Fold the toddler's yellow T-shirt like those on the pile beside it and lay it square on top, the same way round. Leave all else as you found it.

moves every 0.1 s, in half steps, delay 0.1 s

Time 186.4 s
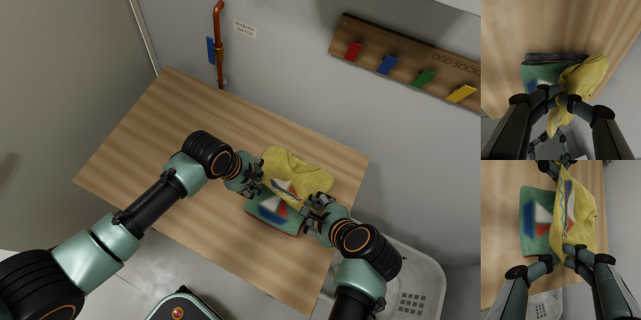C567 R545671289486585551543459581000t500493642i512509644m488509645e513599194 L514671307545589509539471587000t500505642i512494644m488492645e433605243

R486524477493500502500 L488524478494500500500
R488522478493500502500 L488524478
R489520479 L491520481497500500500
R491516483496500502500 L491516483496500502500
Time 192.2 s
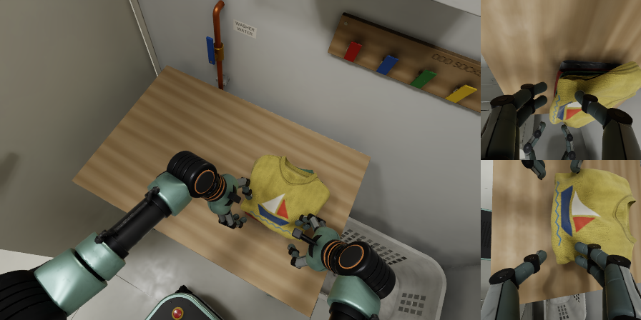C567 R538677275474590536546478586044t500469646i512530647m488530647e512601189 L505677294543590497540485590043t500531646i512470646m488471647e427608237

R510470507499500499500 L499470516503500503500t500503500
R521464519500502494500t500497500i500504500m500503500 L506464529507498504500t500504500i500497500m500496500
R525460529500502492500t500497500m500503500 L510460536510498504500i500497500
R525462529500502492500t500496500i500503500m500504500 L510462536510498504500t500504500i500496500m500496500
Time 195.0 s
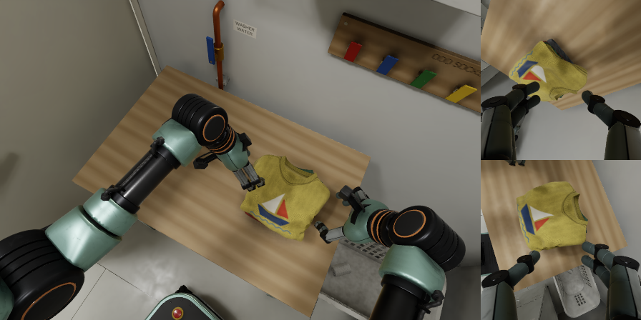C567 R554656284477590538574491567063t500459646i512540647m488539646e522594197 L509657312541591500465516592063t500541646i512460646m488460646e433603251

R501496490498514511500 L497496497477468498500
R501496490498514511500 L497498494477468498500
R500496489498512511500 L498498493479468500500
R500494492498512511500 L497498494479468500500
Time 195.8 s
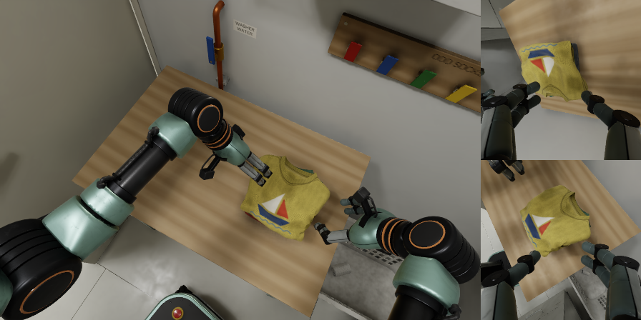C567 R554655282470587539584505553063t500460646i512540647m488539646e525595194 L509656311544589491431540560063t500540646i512461646m488461647e432602255

R501494490496514510500 L497494494477468501500
R500494492498512511500 L497494494477470501500t500499500i500501500m500501500
R498494490498512511500i500499500 L498494496477468501500
R501494490498512511500 L497496497476468502500
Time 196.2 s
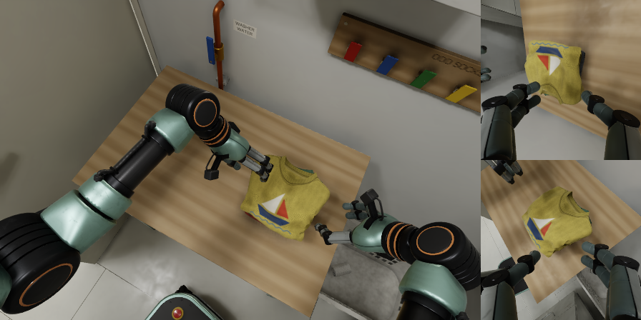C567 R554654280467585540588514545063t500460646i512540647m488539646e526595193 L508656310546588486419547535062t500540646i512461646m488461647e431602256

R501494490496512513500 L497496497476470502500
R501494490495512512500 L496494496476470502500t500499500
R500492492496512510500t500501500m500499500 L496494496478468504500
R500494492498512511500 L497494497478470504500
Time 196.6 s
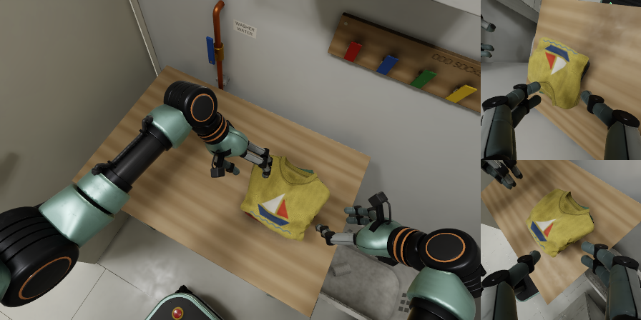C567 R555653279463584541591522536062t500460646i512539647m488539646e527595192 L508655310547586482413549508061t500539646i512461646m488461647e430601258

R500494492496512513500 L497494497476470502500
R501492490495510512500 L497492497475470504500t500499500i500501500m500501500
R501492490496510510500i500499500 L497492497476470505500t500500499
R501492490498512511500 L497492497476470505500
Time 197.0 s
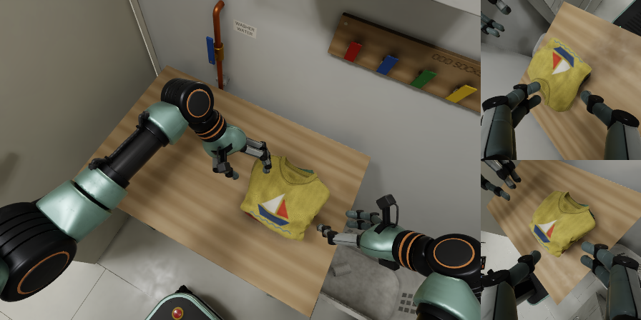C567 R555652277459581542591532527061t500460646i512539647m488538647e529595190 L508654309549584477413544477060t500539646i512462646m488462647e430601260

R500494492496512513500 L496494496476470505500
R500492492495510512500 L496492496476470505500
R501492490496510510500 L496492496475470507500t500500501
R501492490496512510500t500501500m500499500 L496492499475472507500t500499501i500501500m500501500
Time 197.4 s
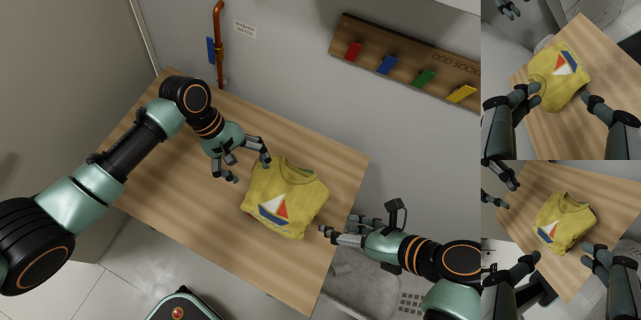C567 R555651276456579543590539520061t500460646i512538647m488538647e530595189 L507653309551582474419536454060t500539645i512462647m488462647e429600261

R501492490495512512500i500499500 L496492499475472507500
R501490493496510513500 L496492499475472507500
R501490493496510513500 L496490499475470507500
R501492490495510512500t500501500 L496490499475472507500
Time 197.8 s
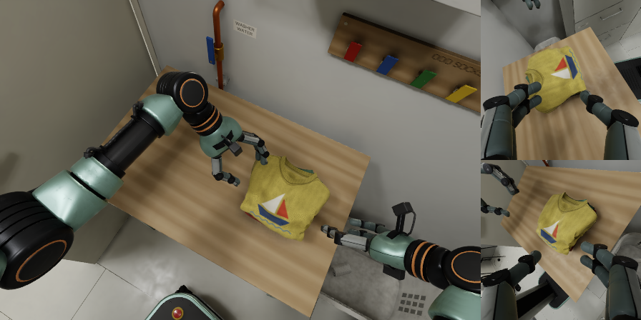C567 R556650274453577544588547511060t500461646i512538647m488538647e531595188 L507652309552580470429521433059t500538646i512462647m488463647e428600263

R501490490495510512500 L497490497473472508500
R501490490496510510500 L497490497473472508500
R501490490495510512500 L496490499473472508500
R501492490495510512500t500501500i500499500m500499500 L494490497475472510500
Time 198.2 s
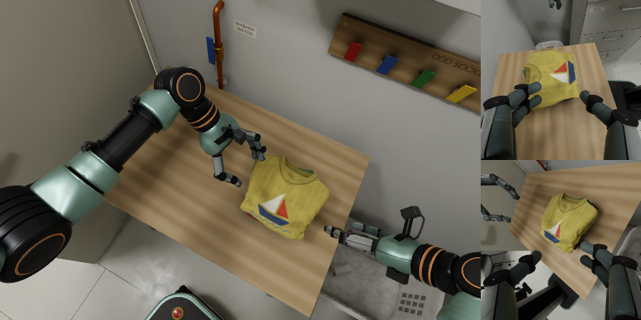C567 R556648273451574545584554503059t500462646i512538647m488538647e533595186 L507650309554577466444503417059t500538646i512462647m488463647e427599265

R501490493495510512500 L496490499475472510500
R501490490495510512500 L496490499473472508500
R501490490495510512500 L496490499473474508500
R501490490495510512500 L496488499474474511500
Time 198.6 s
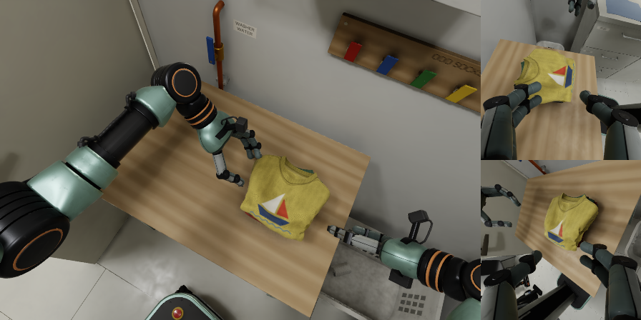C567 R557647271448572546579561495058t500462646i512537647m488537647e534595185 L506648309556574463462483409059t500538646i512462647m488463647e426598266

R500490492495510512500 L494488500474474511500
R501490490495510512500m500499500 L494488500474474511500t500499500
R501490490495510512500 L494488500474476511500i500501500m500501500
R502488491495508512500 L496488499472476510500
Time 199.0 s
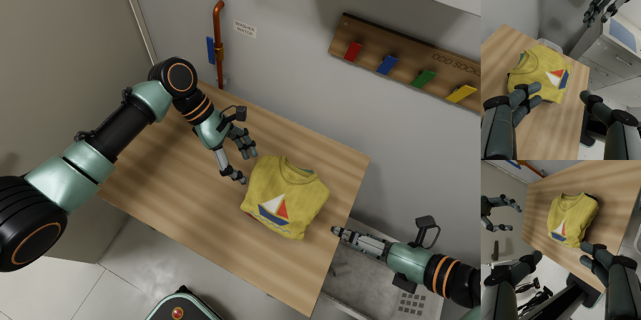C567 R557645270445569547573567487058t500462646i512537647m488537647e535596184 L505646309557571459481463409058t500538646i512462647m488463647e426597268

R502488491495508512500 L496488499472474510500
R501488490495510512500 L496488499474474511500
R501490490495510512500 L494488500472476513500
R501490490495508512500t500501500i500499500m500499500 L494486500472476513500t500499500i500501500m500501500
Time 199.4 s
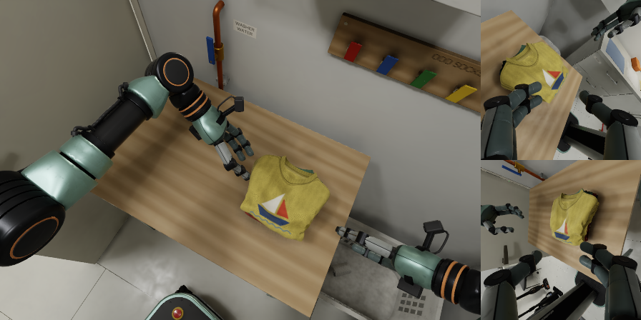C567 R558643268443566548566573479057t500462646i512537647m488537647e536596182 L505644309559567456501445417057t500537646i512463647m488463647e425597270

R501488490495508512500 L494486500472476513500
R501488490495508512500 L494486500472476513500
R502488489495508512500 L494486500472476513500
R501488490495508512500 L494486500471476511500
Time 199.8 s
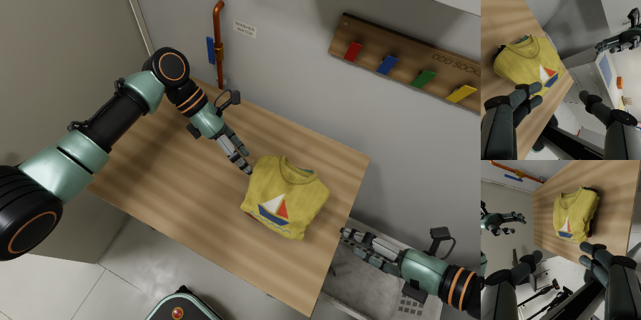C567 R558641267440563549558577473056t500463646i512537647m488536647e538595181 L504642310561564453521430432056t500537646i512464647m488464647e424596271

R501488490495508512500 L494486500472478513500
R501488490495508512500 L493486502472478513500
R504488490493508513500 L494486503471478514500
R502488491495508512500 L496486502472480513500
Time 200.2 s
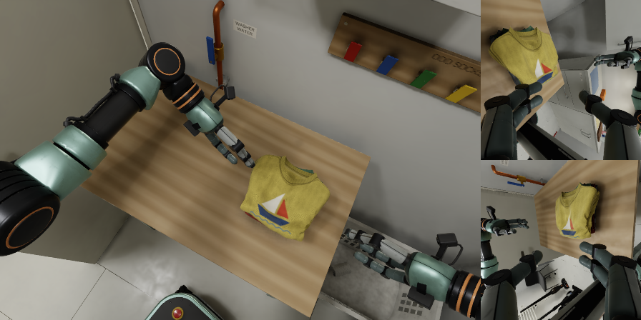C567 R559639265437559551548581465056t500463646i512537647m488536647e539595179 L503639311563559450540420455056t500537646i512464647m488464647e423595273

L497490500483488506500
R498496496500502503500
hold
hold
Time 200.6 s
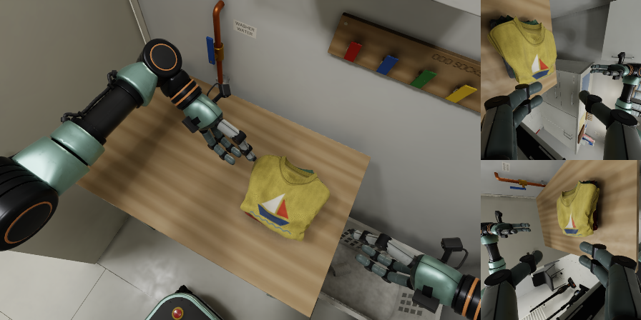C567 R559638264437558552545582464056t500463646i512537647m488536647e539595178 L503638311564557449544418463056t500537646i512464647m488464647e423595273

B501499501
B508495507
B520488519
B535481532
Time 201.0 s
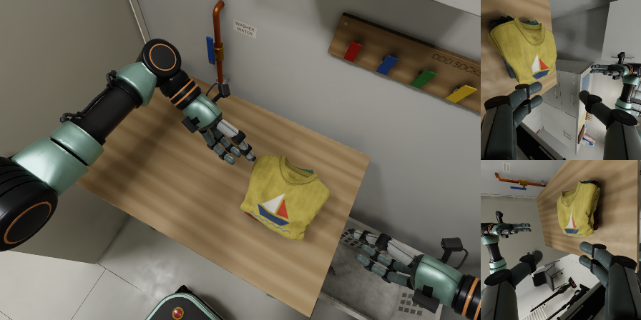C567 R559637266436558551545582464056t500463646i512537647m488536647e543595182 L502637312565557450544418464056t500537646i512464647m488464647e425595274

B545476542
B548474545
L507502504499500501500 B544476541
B535481532
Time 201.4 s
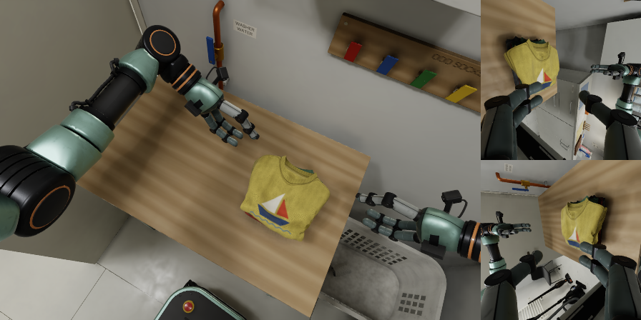C567 R568638289430557543549582469056t500463646i512537647m488536647e561595203 L506638327570558458549418470056t500537646i512464647m488464647e432594280

B520489519
hold
hold
hold
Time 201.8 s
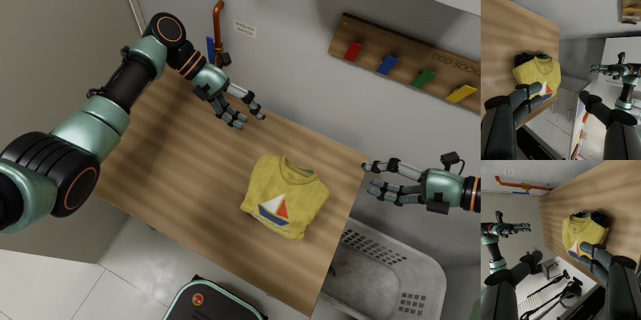C567 R570638297428558539550582472056t500463646i512537647m488536647e565596208 L506638333572558461550418472056t500537646i512464647m488464647e433595281

hold
hold
L509502505
hold
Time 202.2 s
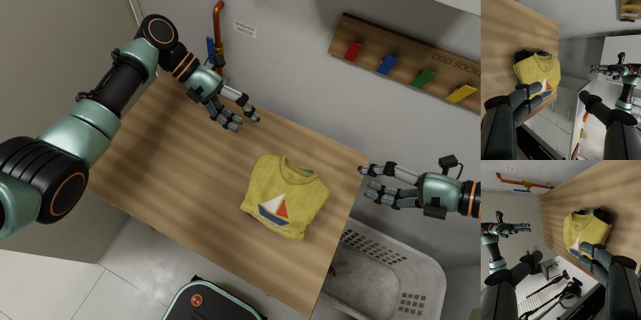C567 R569638297428558540550582472056t500463646i512537647m488536647e565595209 L506638333572557461550418472056t500537646i512464647m488464647e434594282

hold
hold
hold
hold
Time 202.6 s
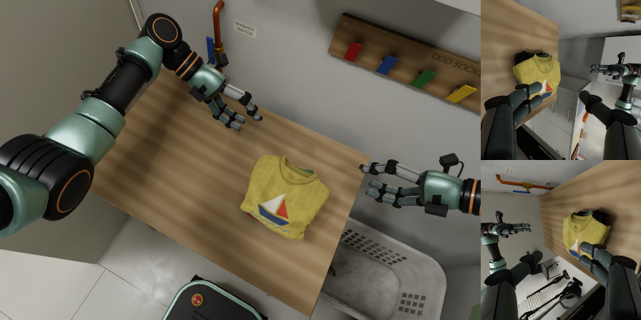C567 R569638297429558540550582472056t500463646i512537647m488536647e565595209 L505637332572557461550418472056t500537646i512464647m488464647e434595282

R501506501e502502507 L501506501e506502505
R500518500e500516506 L503518500e504516504
R499532499e502532504 L500532497e503532503
R497542497e502538504 L498542496e503540503
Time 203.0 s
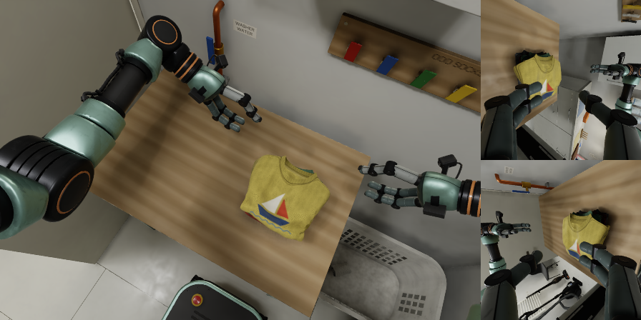C567 R570641297428558540550582472056t500463646i512537647m488536647e565599209 L506640333572558461550418472056t500537646i512464647m488464647e434598282

R497552497e502540507 L497554497e504540504
R498550496e502540507 L499550499e504540504
R500546497e500540506 L499544499e504540504
R500542497e502540504 L500540497e503540503
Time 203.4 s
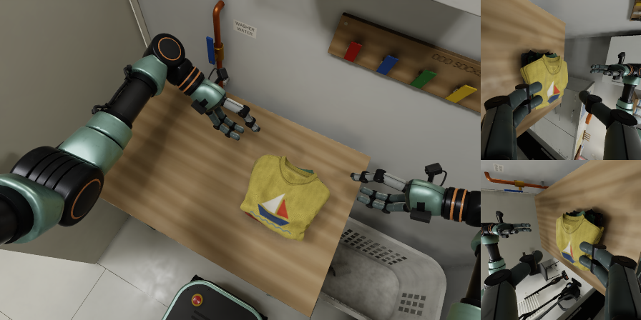C567 R569651297428558540550582472056t500463646i512537647m488536647e565608209 L506651333572557461550418472056t500537646i512464647m488464647e434607282

R499540499e502540504 L500540497e503540503
R499540499e502540504 L500540497e503540503
R499540499e502540504 L497540497e503540503
R499538499e502540504 L497538497e503540503
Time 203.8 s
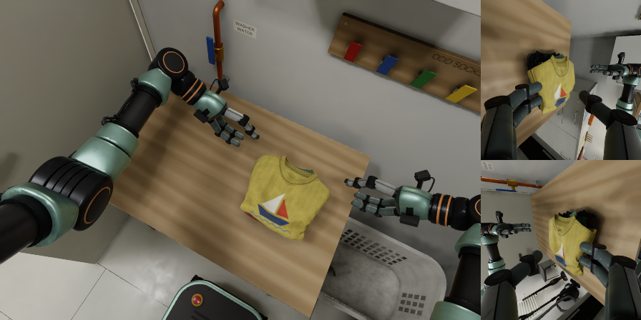C567 R570660297428558540550582472056t500463646i512537647m488536647e565617209 L506660333572558461550418472056t500537646i512464647m488464647e434616282

R499538499e502540504 L499540499e503540503
R498536496e502542504 L500536497e503540503
R498528496e501540501 L500528497e501540501
R500516497e501526501 Le500526503
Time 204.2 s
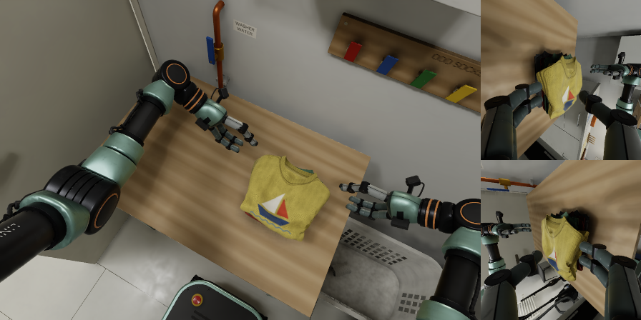C567 R570669297428558540550582472056t500463646i512537647m488536647e565626209 L506668333572558461550418472056t500537646i512464647m488464647e434625282

L499502499
hold
hold
hold
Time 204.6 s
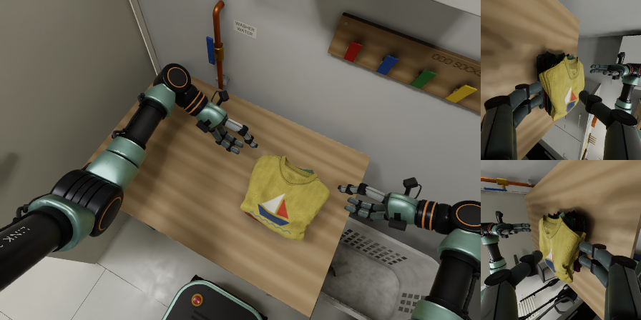C567 R570670297428558540550582472056t500463646i512537647m488536647e565627209 L506669333572558461550418472056t500537646i512464647m488464647e434627282

L503510494
L508520491500500497500
L509526490498500496500
L509526490498500496500
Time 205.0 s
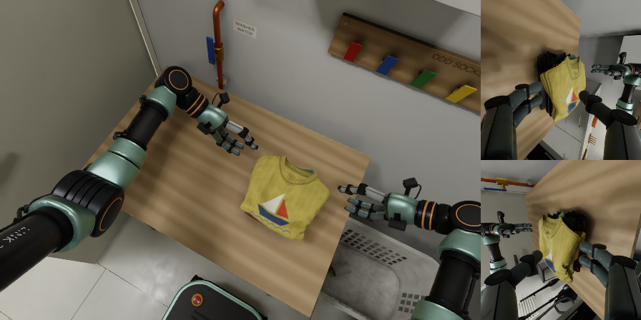C567 R570670297429558540550582472056t500463646i512537647m488536647e565627209 L507672332573557461549418472056t500537646i512464647m488464647e435627282

L508526491
R497498497 L509526490500500497500
L509524490498500496500
L509522490
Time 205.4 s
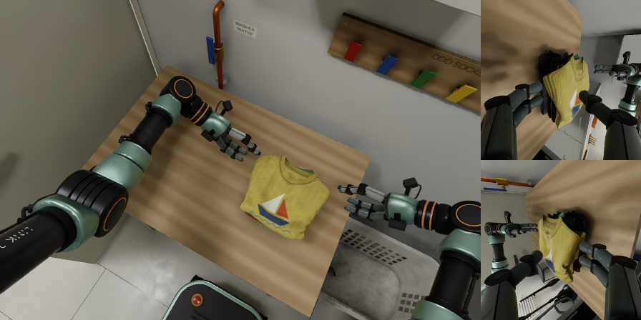C567 R569670297429558540550582472056t500463646i512537647m488536647e565627209 L509678330574554460547416473056t500537646i512464647m488464647e437626282

L511512491
L514502488
L515496489
L514496488
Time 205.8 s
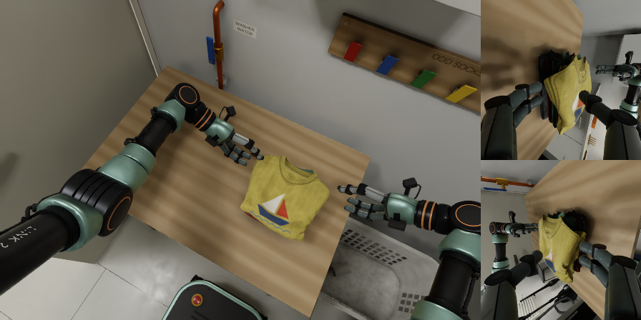C567 R569670297428558540550582472056t500463646i512537647m488536647e565627209 L512681328574554460546416473056t500537646i512464647m488464647e439626281

L512496490
L514496488
L515494489
L515494489
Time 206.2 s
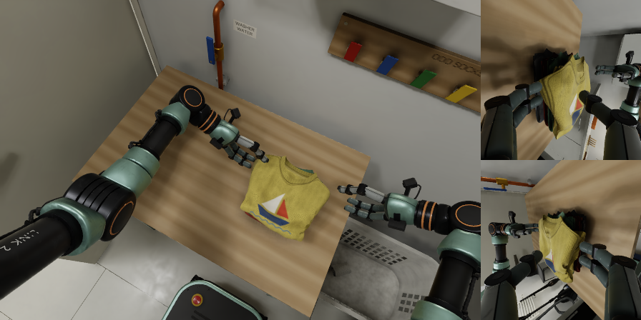C567 R569670297428558540550582472056t500463646i512537647m488536647e565627209 L515680327574554460547416473056t500537646i512464647m488464647e440627279

L515496489
L515496489
L515496489
L512496490
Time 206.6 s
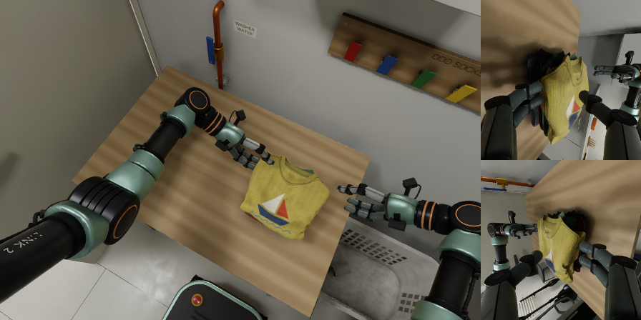C567 R569670297428558540550582472056t500463646i512537647m488536647e565627209 L518680325574554460547416474056t500537646i512464647m488464647e442628278

L507496493
hold
hold
L500498497m500501500
hold
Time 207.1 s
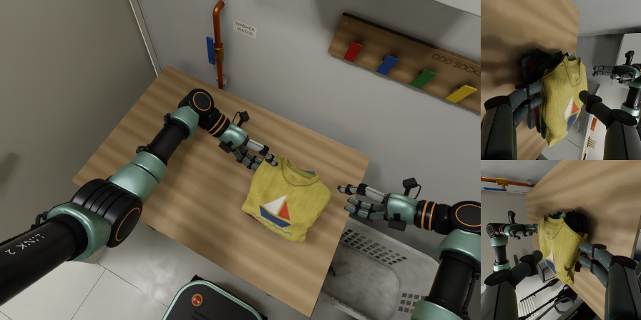C567 R569670297428558540550582472056t500463646i512537647m488536647e565627209 L520679324574554460547416473056t500537646i512464647m488464647e443628278

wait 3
L499494499
L497490497
L497488497
L497488497
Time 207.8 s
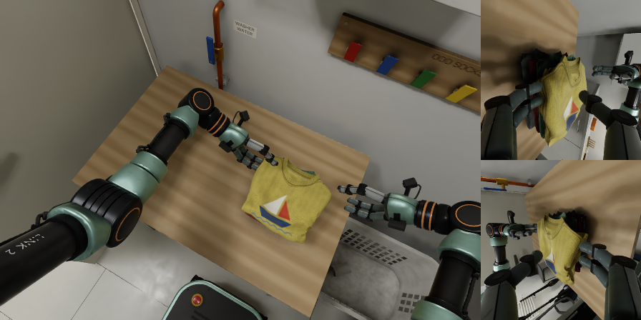C567 R570670297428558540550582472056t500463646i512537647m488536647e565627209 L520678324574554460547416474056t500537646i512464647m488464647e442628277

L497488500
L499488499
L503490497
L507492493
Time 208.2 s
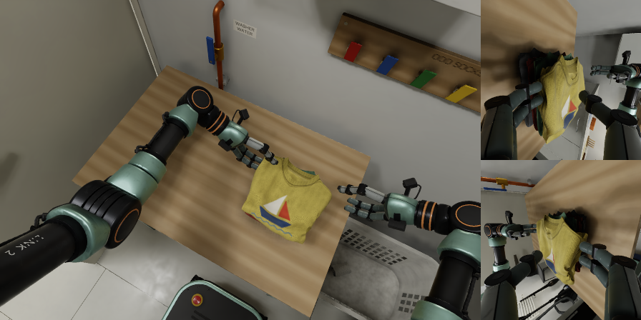C567 R569670297428558540550582472056t500463646i512537647m488536647e565627209 L520676324574554460547416473055t500537646i512464647m488464647e442628277

L511494491
L511494491
L511496491
L511496491
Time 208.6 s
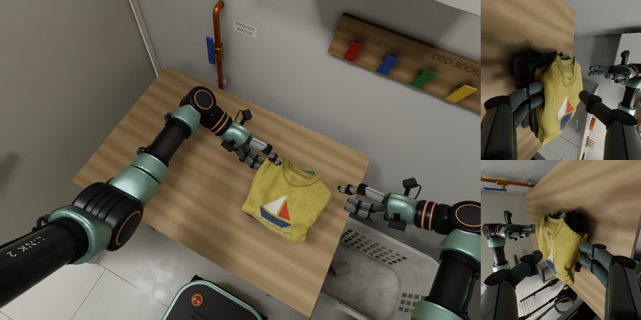C567 R570670297428558540550582472056t500463646i512537647m488536647e565627209 L522676323574554460547416474055t500537646i512464647m488464647e443629276

L511496491
L514496491
L514498491
L514498491
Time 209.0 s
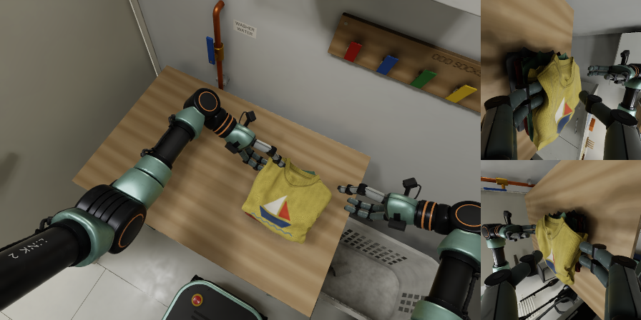C567 R569670297428558540550582472056t500463646i512537647m488536647e565627209 L525676321574554460547416473055t500537646i512464647m488464647e445629275

L512498490
L511498491
hold
L501498496
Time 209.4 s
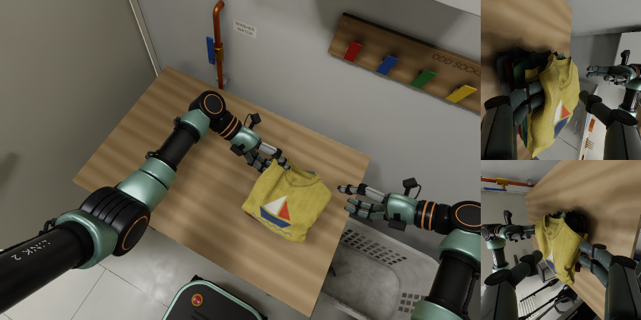C567 R570670297428558540550582472056t500463646i512537647m488536647e565627209 L528676320574554460547416474055t500537646i512464647m488465647e447629274

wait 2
L499498499
hold
L503498497
L508500494
L511500491
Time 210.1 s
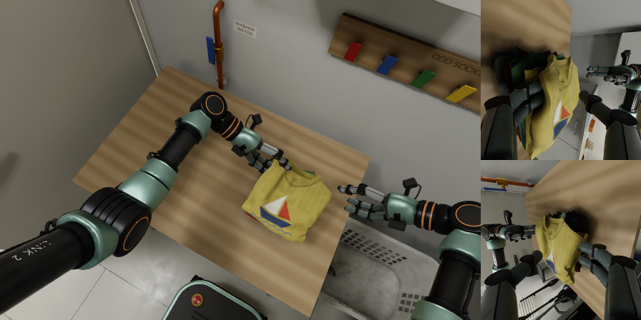C567 R569670297429558540550582472056t500463646i512537647m488536647e565627209 L529676319574554460547416473055t500537646i512464647m488465647e447629274

L510500493
L500500497
L486498503
L479498508
